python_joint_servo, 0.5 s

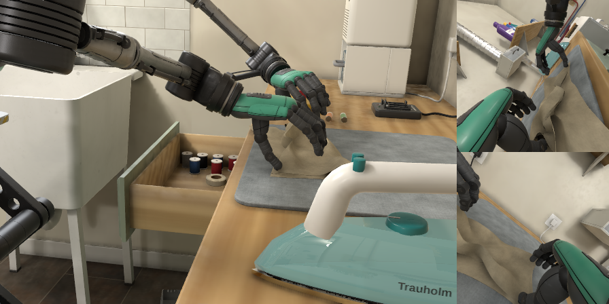R joints 91 8 -105 85 -163 70 -81, 610 94 213, 46 3 -89, 88 5 46, 57, tips 15 11 124, 21 83 126, 4 83 125, -12 84 122, -27 86 109. L joints -63 135 18 66 51 58 34, 624 307 218, 49 -38 -79, -25 81 -54, 54, tips 15 -12 124, 21 -81 125, 4 -82 125, -13 -82 122, -27 -86 109. Torso joints 242. Camera 607 -720 471, -13 94 -31, 99 15 3
right.servo_j([1.594, 0.142, -1.841, 1.486, -2.849, 1.215, -1.406])
right.gripper.move(0.057)
right.move_thumb(0.015, 0.011, 0.124)
right.move_index(0.021, 0.083, 0.126)
right.move_middle(0.004, 0.083, 0.125)
right.move_ring(-0.012, 0.084, 0.122)
right.move_little(-0.027, 0.086, 0.109)
left.servo_j([-1.102, 2.358, 0.317, 1.149, 0.891, 1.005, 0.591])
left.gripper.move(0.054)
left.move_thumb(0.015, -0.012, 0.124)
left.move_index(0.021, -0.081, 0.125)
left.move_middle(0.004, -0.082, 0.125)
left.move_ring(-0.013, -0.082, 0.122)
left.move_little(-0.027, -0.086, 0.109)
torso.move(0.242)

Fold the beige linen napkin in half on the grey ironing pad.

right.servo_j([1.590, 0.140, -1.846, 1.483, -2.855, 1.213, -1.402])
right.gripper.move(0.063)
right.move_thumb(0.014, 0.005, 0.125)
right.move_index(0.021, 0.083, 0.125)
right.move_ring(-0.012, 0.083, 0.122)
right.move_little(-0.028, 0.085, 0.109)
left.servo_j([-1.087, 2.348, 0.312, 1.174, 0.887, 0.995, 0.583])
left.gripper.move(0.038)
left.move_thumb(0.015, -0.020, 0.124)
left.move_index(0.021, -0.072, 0.125)
left.move_middle(0.004, -0.072, 0.125)
left.move_ring(-0.013, -0.072, 0.122)
left.move_little(-0.027, -0.078, 0.109)
